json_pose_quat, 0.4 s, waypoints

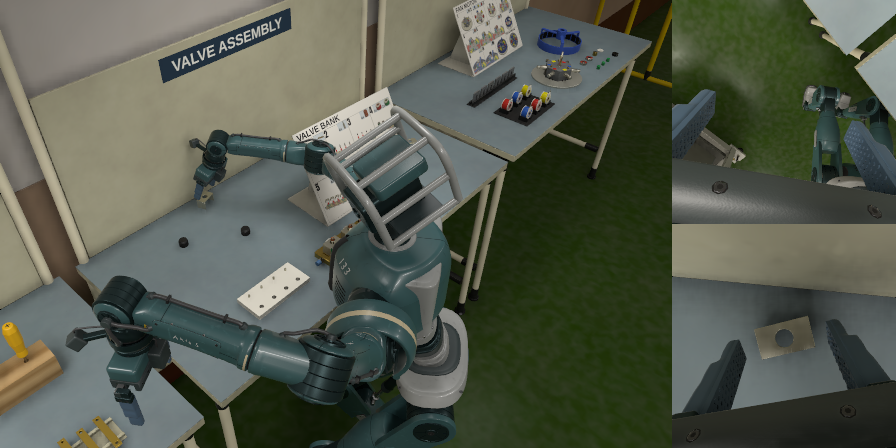R 645 -473 882, 37 -9 -92, -26 -96 -1, 69. L 395 427 1189, 0 0 -100, 0 -100 0, 110. Base. Camera 5 936 2039, 11 -74 -66, -99 -15 0
{"right": {"position": [0.645, -0.473, 0.882], "rotation": [0.021, 0.972, -0.132, 0.194], "gripper": 0.069}, "left": {"position": [0.395, 0.427, 1.189], "rotation": [0.000, -1.000, 0.000, 0.000], "gripper": 0.110}, "base": [0.000, 0.000, 0.000]}

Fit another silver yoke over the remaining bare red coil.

{"right": {"position": [0.637, -0.457, 0.884], "rotation": [0.001, 0.990, -0.133, 0.044]}}
